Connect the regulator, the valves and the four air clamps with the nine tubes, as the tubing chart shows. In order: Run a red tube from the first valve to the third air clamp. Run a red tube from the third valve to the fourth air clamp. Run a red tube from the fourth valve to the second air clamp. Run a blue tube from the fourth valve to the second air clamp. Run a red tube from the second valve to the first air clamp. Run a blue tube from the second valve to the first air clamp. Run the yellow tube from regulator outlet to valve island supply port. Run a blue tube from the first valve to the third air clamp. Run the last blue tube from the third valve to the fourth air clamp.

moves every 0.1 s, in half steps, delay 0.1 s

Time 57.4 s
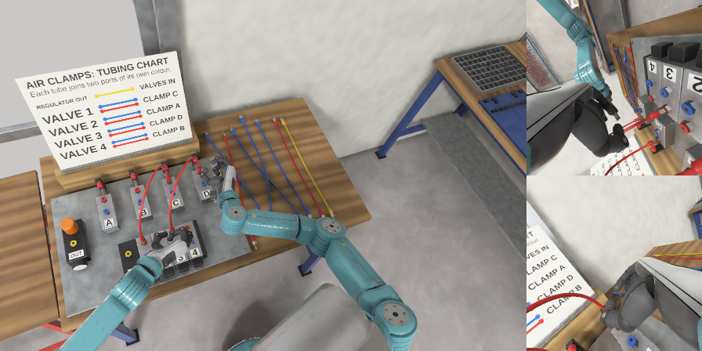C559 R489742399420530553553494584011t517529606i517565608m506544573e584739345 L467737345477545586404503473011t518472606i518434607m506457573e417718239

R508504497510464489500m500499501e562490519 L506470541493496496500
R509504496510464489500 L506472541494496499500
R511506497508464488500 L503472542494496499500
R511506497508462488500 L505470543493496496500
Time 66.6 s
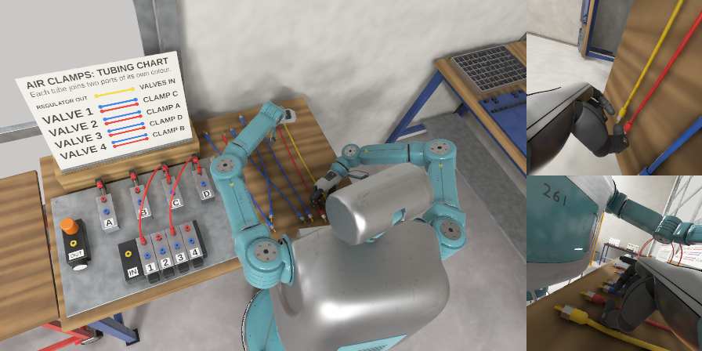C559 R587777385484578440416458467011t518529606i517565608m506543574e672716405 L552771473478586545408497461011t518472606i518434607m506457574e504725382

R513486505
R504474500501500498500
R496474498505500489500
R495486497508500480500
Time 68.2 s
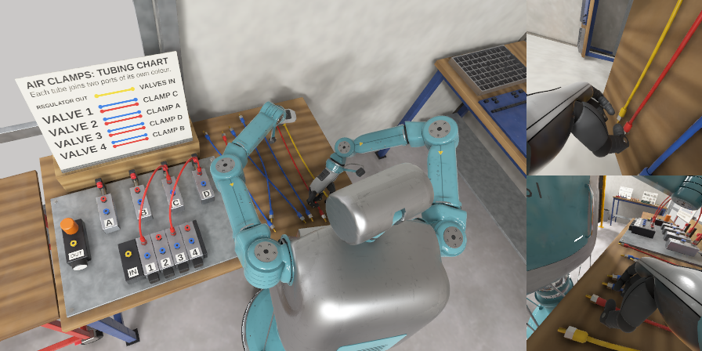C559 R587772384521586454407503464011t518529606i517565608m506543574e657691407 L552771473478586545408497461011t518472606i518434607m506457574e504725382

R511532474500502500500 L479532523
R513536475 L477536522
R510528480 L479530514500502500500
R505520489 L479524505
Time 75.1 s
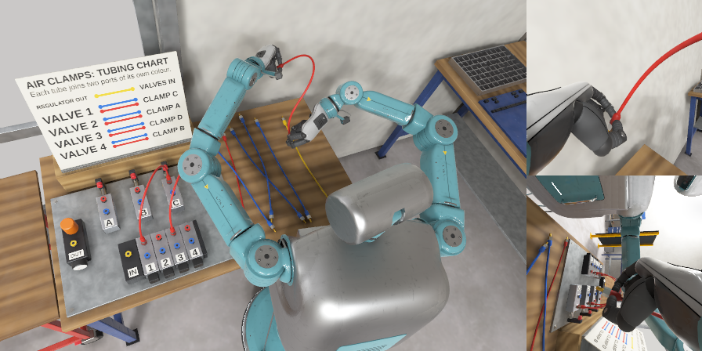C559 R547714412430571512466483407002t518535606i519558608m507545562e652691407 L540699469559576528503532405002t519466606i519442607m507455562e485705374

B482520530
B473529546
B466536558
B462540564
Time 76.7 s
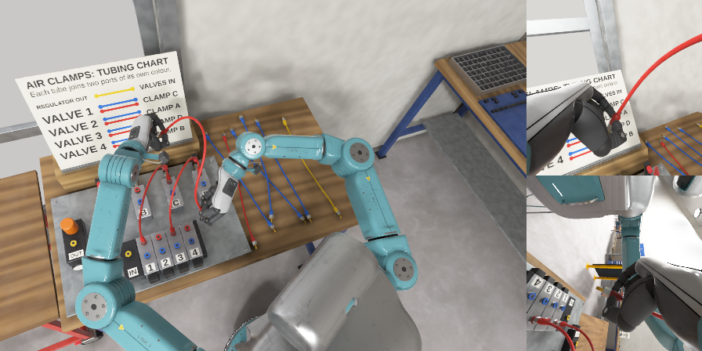C559 R487714347431571485504484401002t518535606i519558607m507545562e586691381 L460699397545576548538533413002t518466606i518443607m507455563e443705289

hold
R495514506503496508500 L479526489502492488500
R489530512505492516500 L456554480503484477500
R486538518504492518500 L443568475501480471500
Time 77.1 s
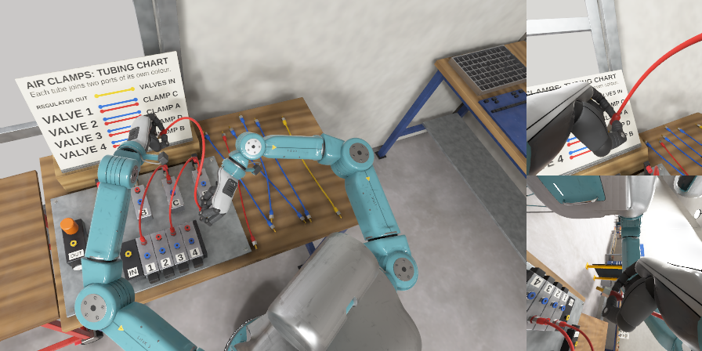C559 R486716348428568485506485401002t518535606i519558607m507545562e586694382 L457702396547573550543531415002t519466606i518443607m507455563e441710285

R487538516503492520500 L446566474502480470500
R489536517505492521500 L448564475504480471500
R487536516506490519500 L448564475504482471500
R487538516506490519500 L448566475501482471500
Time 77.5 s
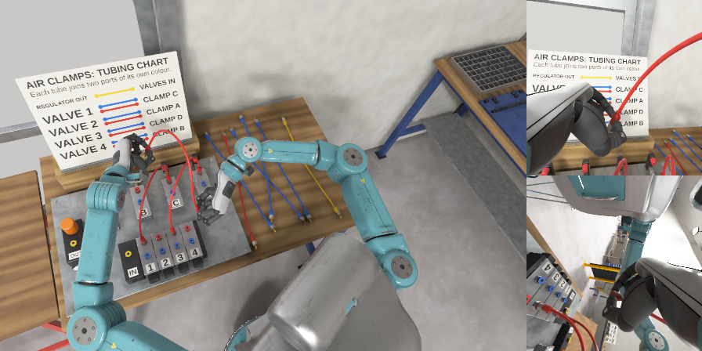C559 R483725351420557482516491402002t518535606i519558607m507545562e585703383 L444717390554559560562520424002t518466606i518443607m507455563e437721275

R487538516505492521500 L448566475501480471500
R487538516505492521500 L449566476501480471500e494532459
R486538515506492519500 L451566477503482472500e497528462
R483546511503492515500 L459570483503484477500
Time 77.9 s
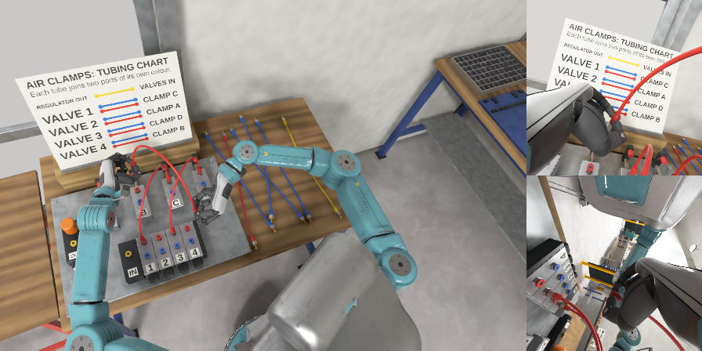C559 R479732355413545479523497403002t518535606i519558607m507545562e583712382 L433731385556546568575506434002t518466606i518443607m507455563e436728266

R482556509503494511500 L475574492503486481500
R479568502 L493578505501492489500
R478574495501500503500 L508578515
R479574493 L515574519i502510494
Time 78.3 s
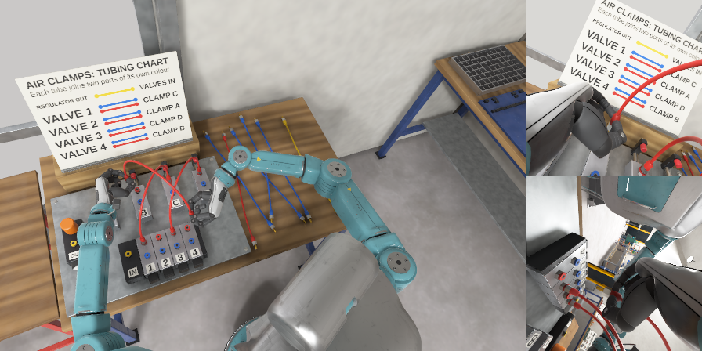C559 R475746355412541477526500403002t518535606i519558607m507545562e579721379 L431747386556540572579500439002t518466606i518443607m507455563e438735265

R480566494 L514566516t500493497i502509494
R487540495 L508540511t500492497i502510494
L503516504t500493497i502509494
hold
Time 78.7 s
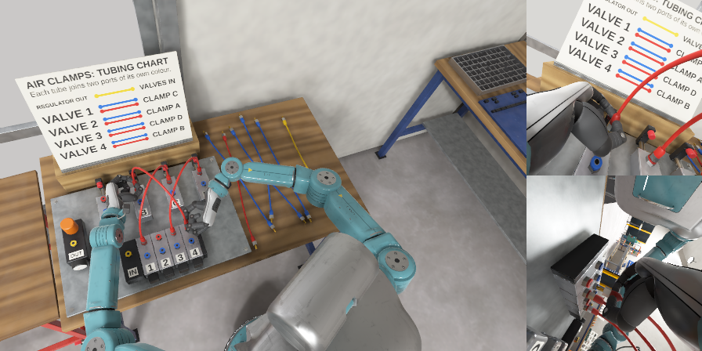C559 R472755354412540477525500403002t518535606i519558607m507545562e575726376 L433756388556541572579500439002t518466606i518443607m507455563e441739268

hold
hold
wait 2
R501498503
hold
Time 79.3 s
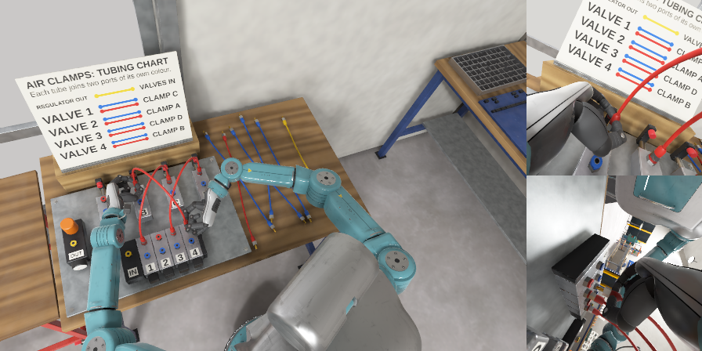C559 R472755355412541477525500403002t518535606i519558607m507545562e576726377 L433756388556541572579500439002t518466606i519443607m507455563e441739268

hold
hold
R501508498498500504500 L496504498507500504500
R501514498496500507500 L496510500515500506500
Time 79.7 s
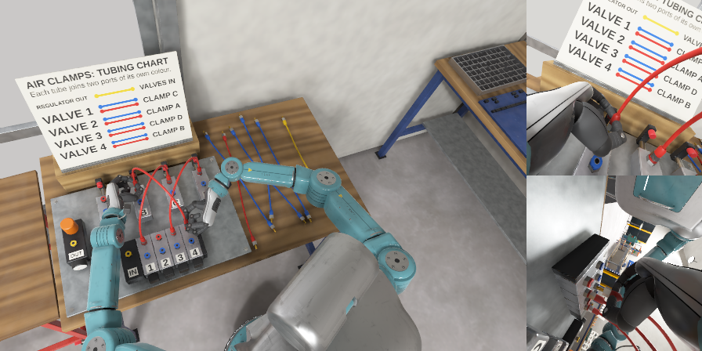C559 R472756355411539477525500403002t518535606i519558607m507545562e576727377 L432756388555539574579504439002t518466606i519443607m507455563e441740267

R501516498495500506500 L497516501512500504500
R500514500 L499514502
R498512499 L498512499
R498512499 L498510499
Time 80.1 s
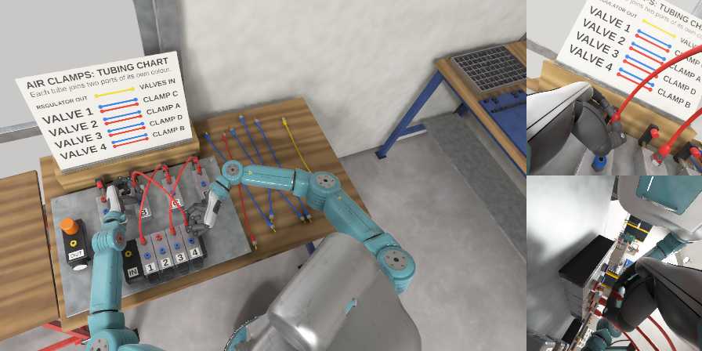C559 R472758354410537476525498403001t518535606i519558607m507545562e576730376 L432759388555537575579507439002t518466606i519443607m507455563e442743267

L500508500
Rt502509496i501492495
Rt502511495i501490494 L500506500t501491497i502511493
Rt503513494i502488493 Lt501489495i503512491
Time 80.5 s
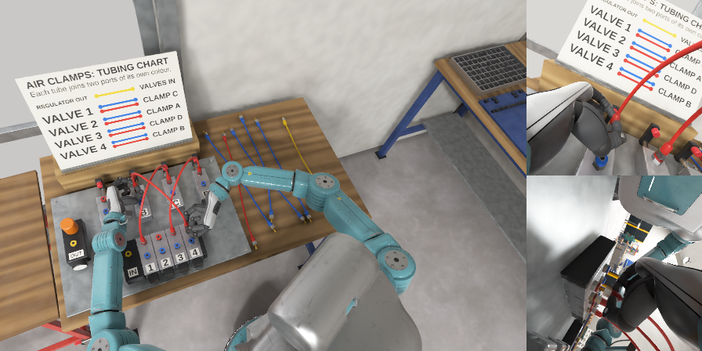C559 R472758354410537476525498403001t518535606i518557607m507545562e576730375 L432759388555537575579507439002t518466606i518443607m507455563e443743267

Rt503515492i503487492 Lt501486494i503514490
R500506500t503517490i503484490 Lt502483492i504516488
R499508502t503518489i504484489 L503508499t502482491i504518487
R501510503t503519489i504482489 L503510499
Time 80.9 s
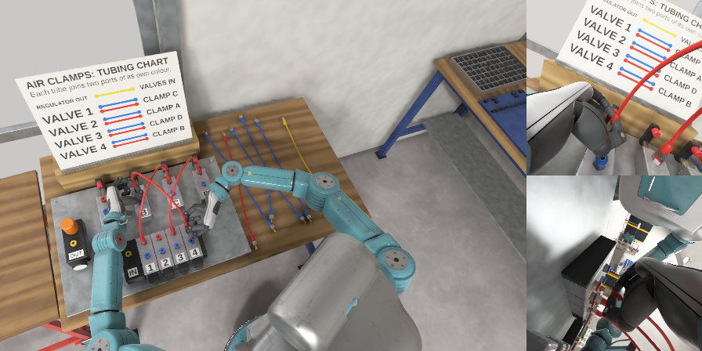C559 R472759355410537476525498403001t518535605i519557607m507545562e576730375 L432759388555537575579507439002t518466606i519443607m507455563e443743267

R501512503 L503514499
R499512502 L503518499
R499514502 L503520499
R499516502 L501520498
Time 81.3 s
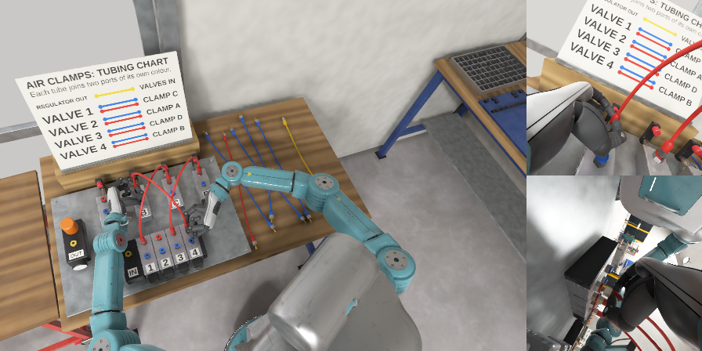C559 R472760355410536476525498403001t518536606i518557607m507545562e575731375 L433760388555536575579508439001t519465606i519442607m507455563e443744267

R499518502 L501522498
R499520502 L501524498
R499524502 L503528499
R499524502 L503528499
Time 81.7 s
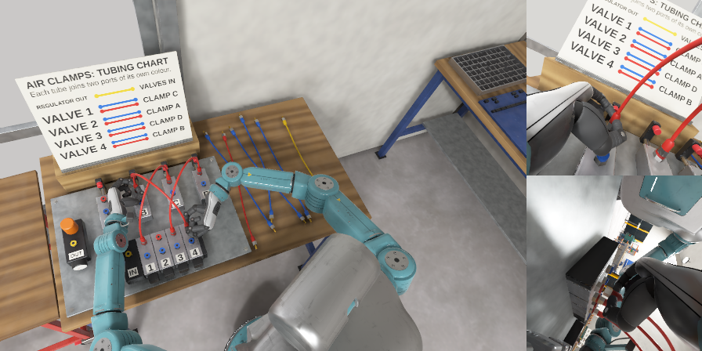C559 R472761355410536476525498403001t518536606i518557607m507545562e575732374 L433762388554536576579508439001t520464605i519442607m507455563e444745268

L501526498
hold
hold
R499512502 L501512498
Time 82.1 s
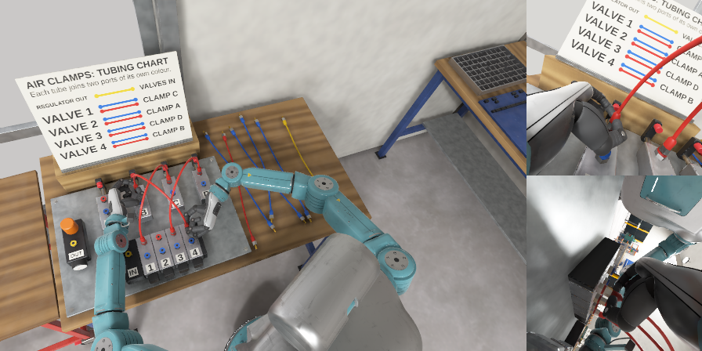C559 R472761355410536476525498403001t518536606i518557607m507545562e575732374 L433762388555536576579508439001t520464606i519442607m507455563e444745268

R499506502 L500506500
R501500503 L498502499e493490496
R502496501 L498496499
R500494500
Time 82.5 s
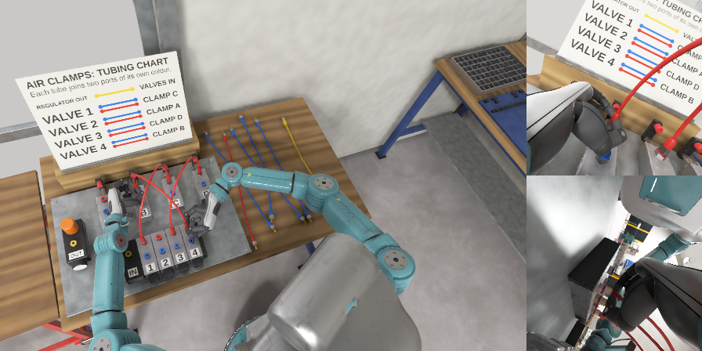C559 R472761355410537476525498403001t518536606i519557607m507545562e576731375 L432762388555537575579507439001t520465606i519442607m507455563e443744267

Rt503517490i504484489 Lt500485493i504518487
Rt503518490i504483489 Lt499489495i503514489m500500499
Rt503519489i504482488 Lt499491496i503513490
hold
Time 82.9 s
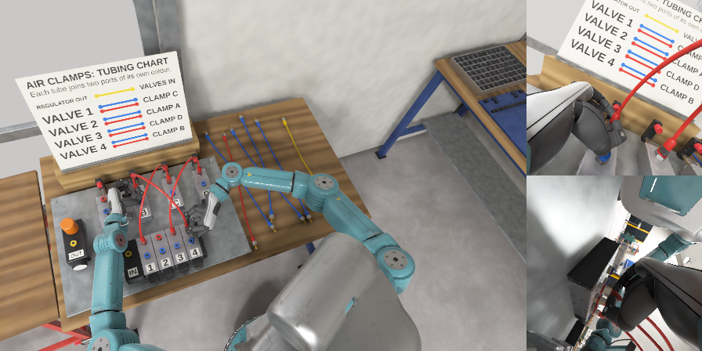C559 R472761355410537476525498403001t519535606i519557607m507545562e576731375 L432762388555537575579507439001t519465606i518442608m507455562e443743267

R500500500t501510495i502490495 Lt500495498i502507496
R500504500t499500500i500499500 L500504500t500499500i500500501m500500501
R501506498t500499500i500501500 Lt501500500i500499500
Rt500498500i500502500 Lt500501500i499498500
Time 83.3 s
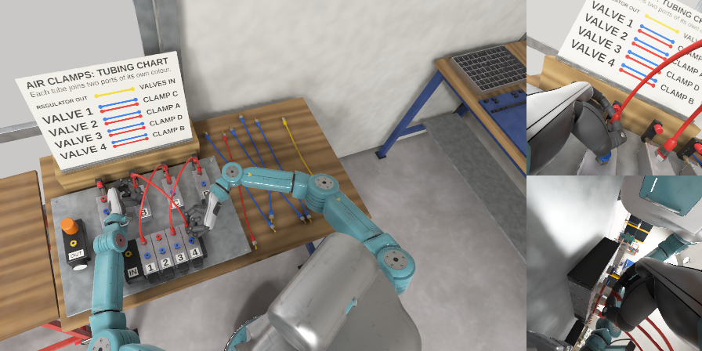C559 R472761354410536476525498403003t519534606i518559608m507545562e576731375 L432762388555537575579507439003t519466607i518441608m507455563e443744267

Rt501498499i500502499 Lt500502500i499498499
Rt500497500i499502499 L500504500t500503501i500497500
Rt500497501i499502499 Lt500503501
Rt500498500i500502500 Lt500502500
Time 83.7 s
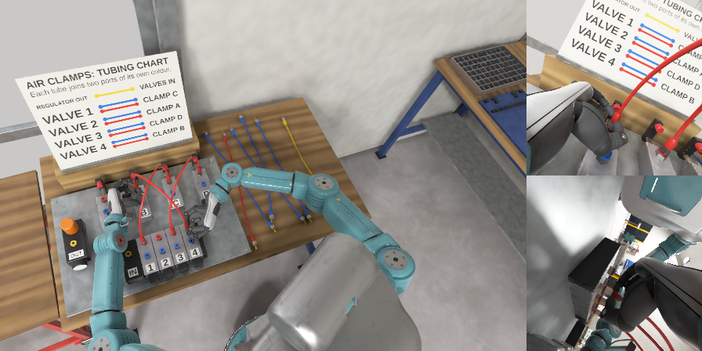C559 R472761354410537476525498403007t519531606i518561607m507545562e576732375 L432762388555537575579507439008t519469607i518438608m507455563e443744267

R504490502t499500500i500502500m500499505 L499490497t499500499i499499500m500501505
R512470504i500502501m500499506 L494470490m500502507
R523450507 L485450481i500499500m500502507
R534438508m500500506 L479436471t499500500m500500506
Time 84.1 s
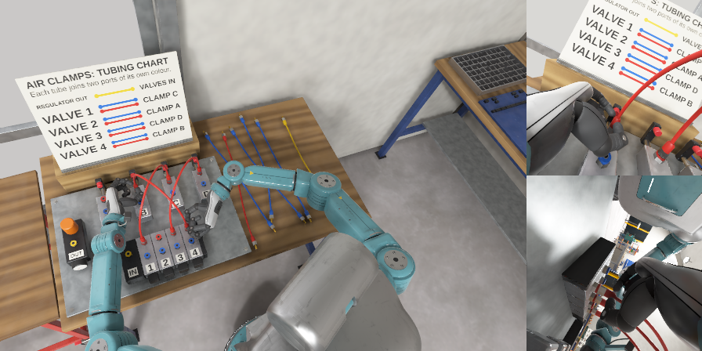C559 R475755355410537476525498403008t518531606i518563608m507544568e579729377 L431757386555537575579507439007t518469606i518437608m507457569e441741265

R544428511t499497500i499503500m500500506 L477426466t499503500i500497500m500500505
R551422515 L477418461
R558428519497502492500e559452526 L490418468498506508500
R565448522496506482500e561450522 L512428481497514519500
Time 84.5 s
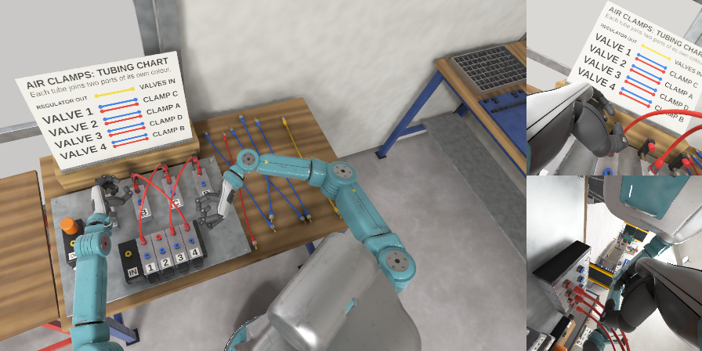C559 R487739359411540478523497403012t517528606i517566608m507544573e590720383 L427739378555540573577509437011t517472606i518435608m507457574e436734258

R569464524492510476500e562456519 L530434493497518528500
R569470527491512473500 L541438499496520529500
R569470527491512473500 L541438499495520531500
R569472527493512474500 L541438499497520532500e492460512
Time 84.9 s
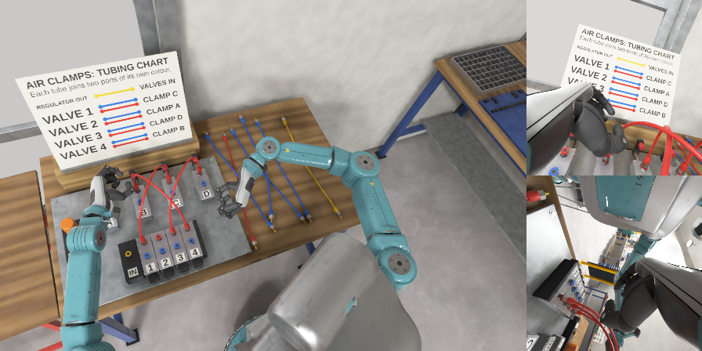C559 R500733364417554482514488402012t517528606i517566608m507544574e604711387 L434727378555552565566521428011t517472606i518434608m507457574e434727259

R569472527493512474500 L543438500498520530500e494462515
R569472527491512473500 L543438500496520529500
R568472526491512473500 L543438500496522529500
R568472526491512473500 L543440500495520531500
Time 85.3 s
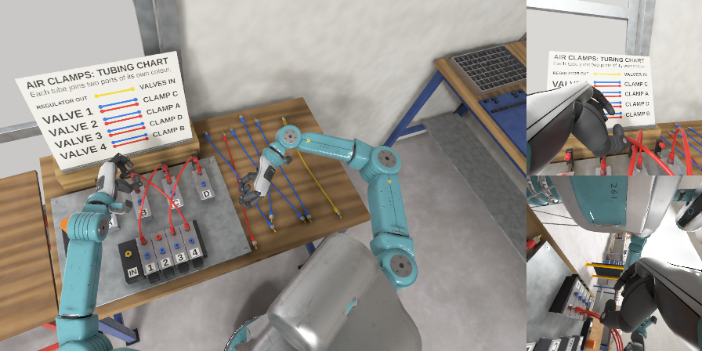C559 R516728370428567486502481402012t517528606i517566608m507544574e616704386 L443715377550566556548533419011t517472606i518434608m507457574e433719263

R569472527491512473500 L544440498496520529500
R569472527491512473500 L544438498498520530500
R568472526494512472500 L543438500498520530500
R567472528494512472500 L543438500495520531500
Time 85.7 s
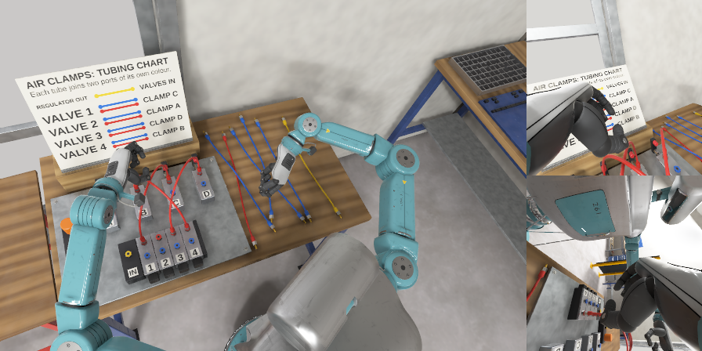C559 R531722375441580488488477403012t517528606i517566608m507544574e625698384 L452702376541577548527539412011t517472606i518434608m507457574e434711269

R553480523495510479500m500499501 L534452500497516523500
R526490511497504489500 L519476498498508512500
hold
hold
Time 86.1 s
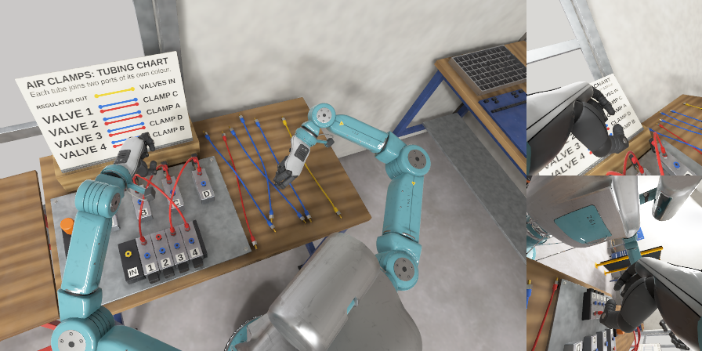C559 R538720378448585488482476405012t517528606i517566608m507543575e628696383 L456696376536583543516540410011t517472606i518434608m507457574e435706273

hold
hold
hold
R500500500 L499502502
hold
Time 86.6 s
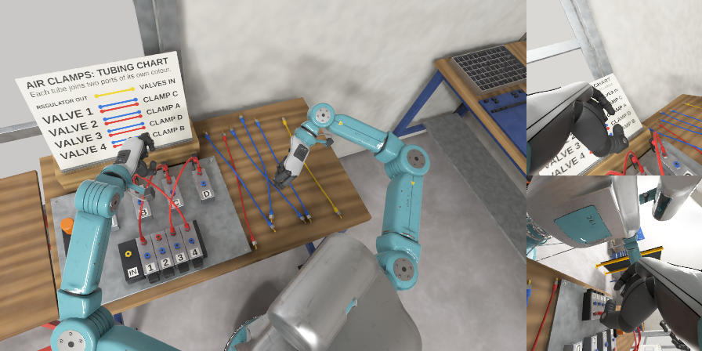C559 R538720378448585488482476405012t517528606i517566608m507543575e628696383 L456696376536583544517540410011t517472606i518434608m507457574e435706273

hold
hold
B500499500
B501492497
B503480493
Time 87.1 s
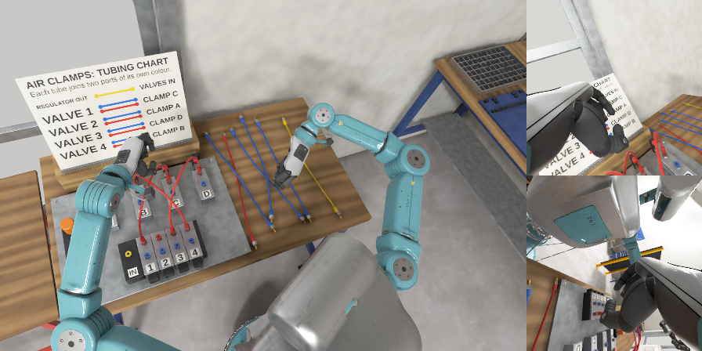C559 R538720378448585488482476405012t517528606i517566608m507543575e629696384 L456696376536583544517540410011t517472606i518434608m507457574e436706274

B505466489
B506454485
B507446482
B507442480
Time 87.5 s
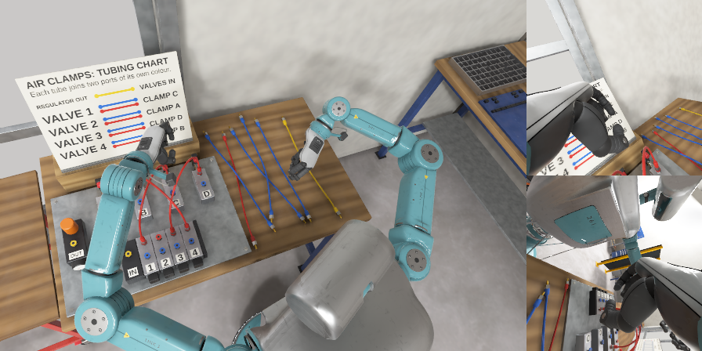C559 R559720392448585491478476406012t517528606i517566608m507543575e649696393 L477696394538583542512540409011t517472606i518434608m507457574e452706292

B507442481
B506446482
B505455485
B504466488
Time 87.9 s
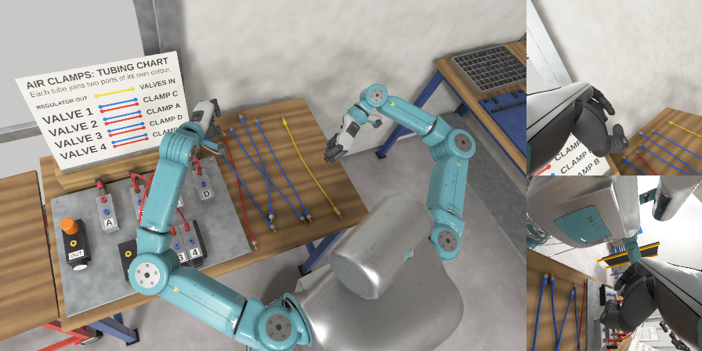C559 R586720408447585493473476407012t517528606i517566608m507543575e676696403 L504696414540583539507540409011t517472606i518434608m507457574e473706313

B503479493
hold
hold
L495500497
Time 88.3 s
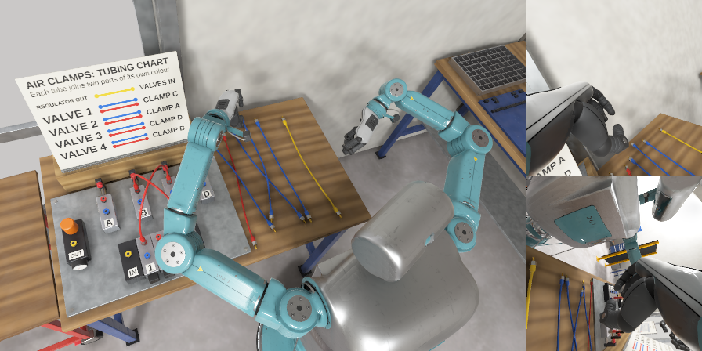C559 R592720411447585494471476407012t517528606i517566608m507543575e682696405 L510696418540583539506540409011t517472606i518434608m507457574e477706318

hold
hold
hold
hold
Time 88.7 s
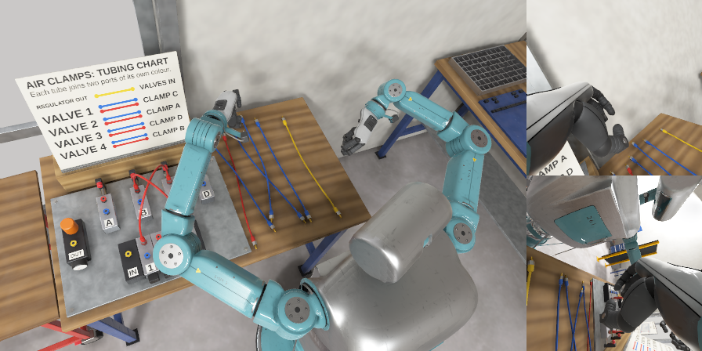C559 R591720410447585494471476407012t517528606i517566608m507543575e681696405 L510696418540583539506540409011t517472606i518434608m507457574e477706318

R477522484495506488500 L495532509500508513500
R454544467490512475500 L491562518500516527500
R441554458489514469500 L489580521500520531500
R442552459488516471500 L489576521500522531500
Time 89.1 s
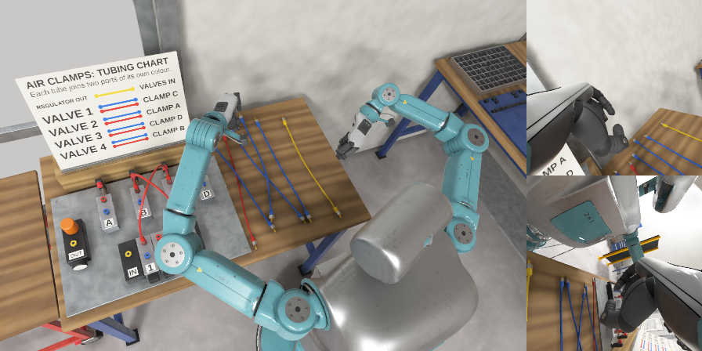C559 R584727405460591492462476411012t517528606i517566608m507543575e675696407 L508707421531588536492540409011t517472606i518434608m507457574e478710320

R444552460488516471500 L492576520501522532500
R444552460488516471500 L490576520501520532500
R442552459488516471500 L487578520500520531500
R444554460488516471500 L490578520499520533500
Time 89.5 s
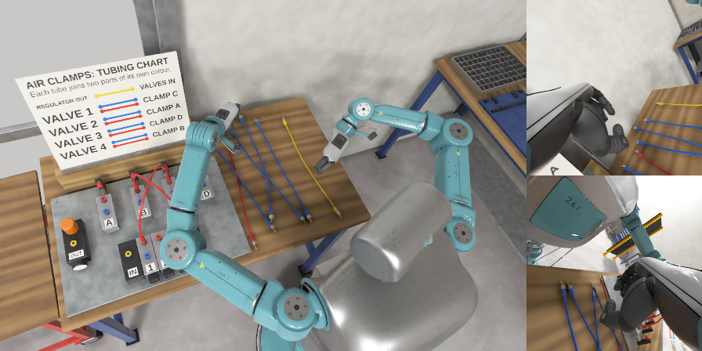C559 R574737397477596488448477417012t517528606i517566608m507543575e662695410 L506722424517593533471536411011t517472606i518434608m507457574e481715323

R443554462488516471500 L492578520500520534500e511514514
R443554462488514471500 L490578520501520532500
R441554461488514471500 L488576519500520531500
R444554460488516471500 L490578520500520531500
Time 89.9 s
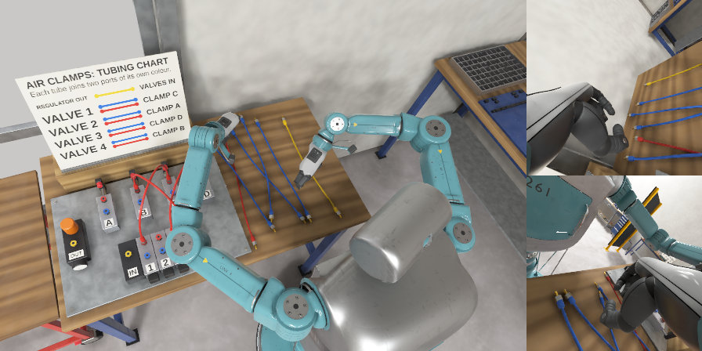C559 R561750387499598479434484427012t517528606i517566608m507543575e645696410 L502740429497595531448526418011t517472606i518434608m507457574e483718327

R444554460488516471500 L490578520501520532500
R443554462488516471500 L490578520500520534500
R443556462488516471500 L491580518499520533500
R444556460490516472500 L491580518500520531500
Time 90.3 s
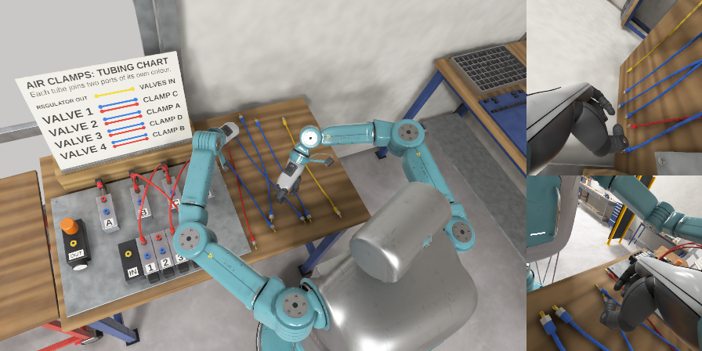C559 R551761380515594470424492435012t517528606i517566608m507543575e626701406 L500755433482593533434513426011t517472606i518434608m507457574e488723331

R444556460490514472500 L491578518501520532500
R449552464490514472500 L491574518502518530500
R466532478493510483500 L494546512501510521500
R488512492 L498516504
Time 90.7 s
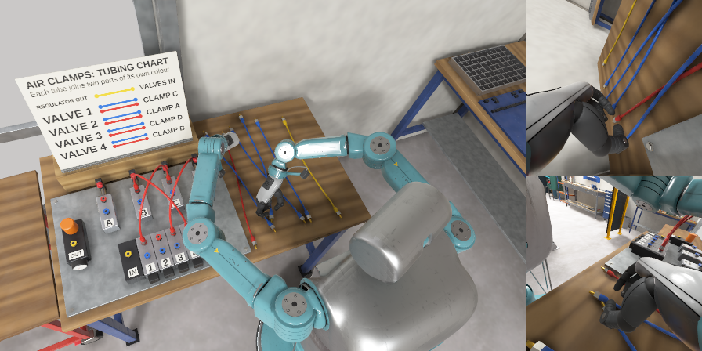C559 R541771372531587461418503443012t517528606i517566608m507543575e611709398 L497771436467587537423498436011t517472606i518434608m507457574e492728335

hold
hold
hold
hold
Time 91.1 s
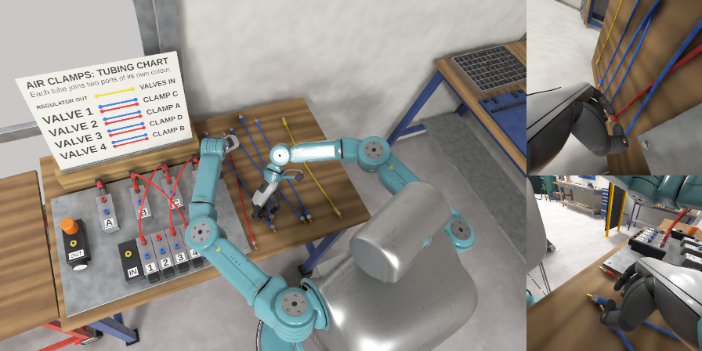C559 R540772371531587460417504444012t517528606i517566608m507543575e611709398 L497771437465586537423496436011t517472606i518434608m507457574e492728335

L500500500
R498500499 L498500499
hold
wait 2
R493498505492500512500e511526505
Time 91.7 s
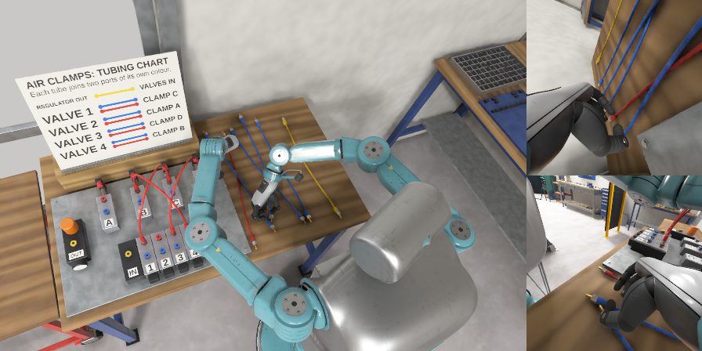C559 R540772371530587460417504444012t517528606i517566608m507543575e611709398 L497771436465586537423496436011t517472606i518434608m507457574e492728335

R486498511484500523500e519550507
R484502514481500528500
R484502514480500530500
R482500513480500530500
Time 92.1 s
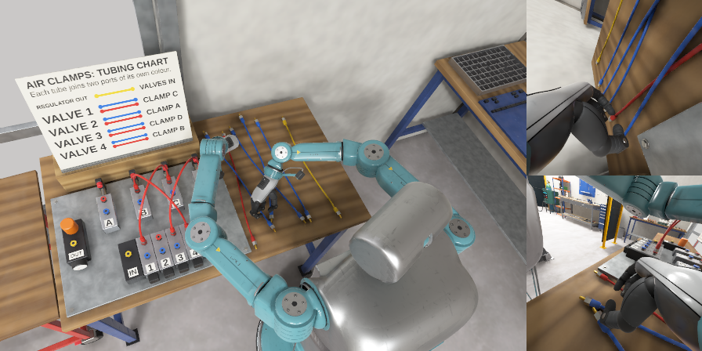C559 R537772373517586451418484445012t517528606i517566608m507543575e614719399 L497771437465586537423496436011t517472606i518434608m507457574e492727335

R484500514481500528500
R487506511484500523500
R489510508485500520500
R492514503492500512500
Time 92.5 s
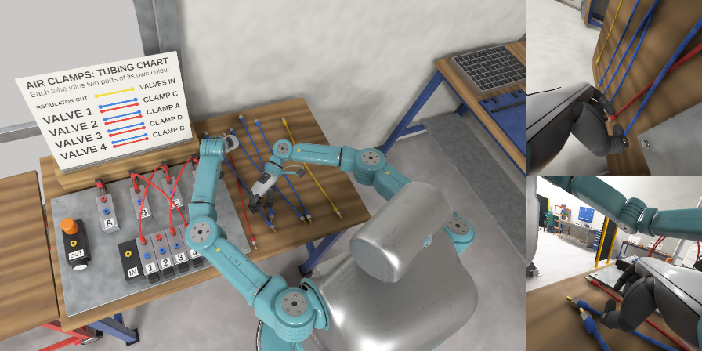C559 R533772375501580440423462448012t517528606i517566608m507543575e613728396 L497771436465586537423496436011t517472606i518434608m507457574e492727335

R497518501
R500518500
R502518501
R506512505
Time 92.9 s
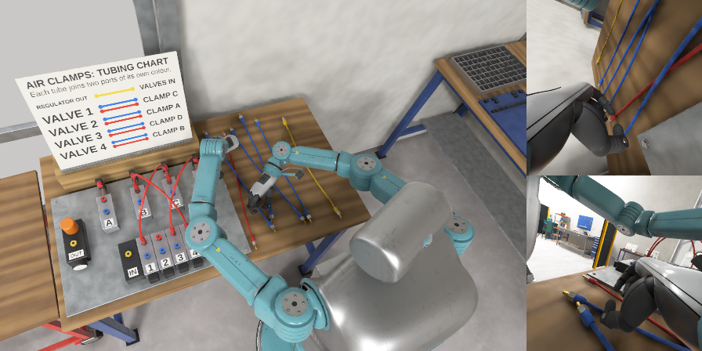C559 R532776375498578438425458449012t517528606i517566608m507543575e612730394 L497771436465586537423496436011t517472606i518434608m507457574e492727335

R515504510
R520500513
R520500515
R518500514
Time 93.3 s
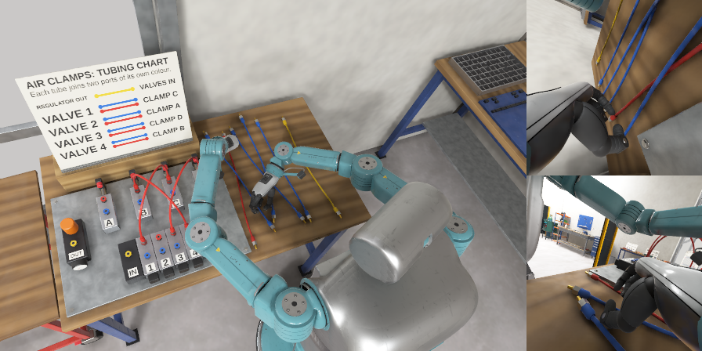C559 R536777378498579438425458449012t517528606i517566608m507543575e615731396 L497771436465586537423496436011t517472606i518434608m507457574e492727335

R519498512
R520500513
R519500512
R518500514
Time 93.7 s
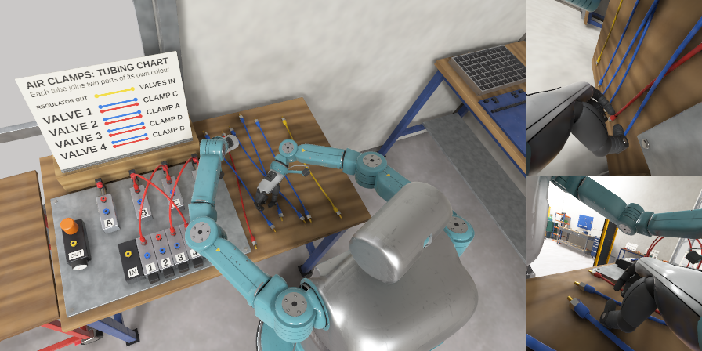C559 R540777380498579438425458449012t517528606i517566608m507543575e619730399 L497771436465586537423496436011t517472606i518434608m507457574e492727335

R516496513
R512486508
R504474500501500498500
R498476490507500490500
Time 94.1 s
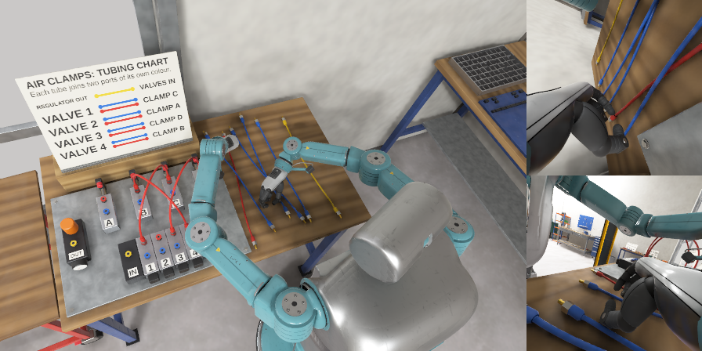C559 R542774382498579438425458449012t517528606i517566608m507543575e622729401 L497771437465586537423496436011t517472606i518434608m507457574e492727335

R494486481512500481500
R491494473515500476500
R491498470518500473500
R492498471519500472500
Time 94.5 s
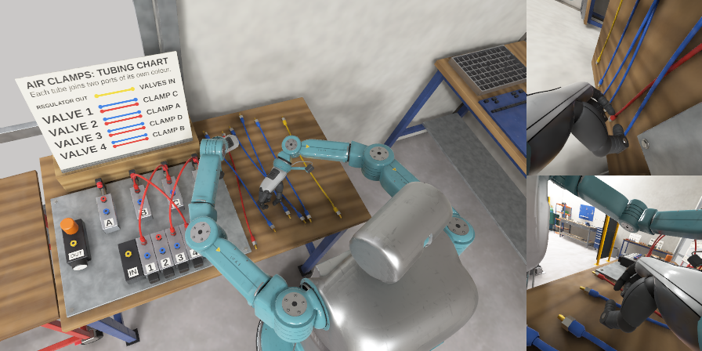C559 R541772377511584447419477446012t517528606i517566608m507543575e620721402 L497771436465586537423496436011t517472606i518434608m507457574e492727335

R491496470518500473500
R491498470518500473500
R491498473517500475500
R495500484513500484500
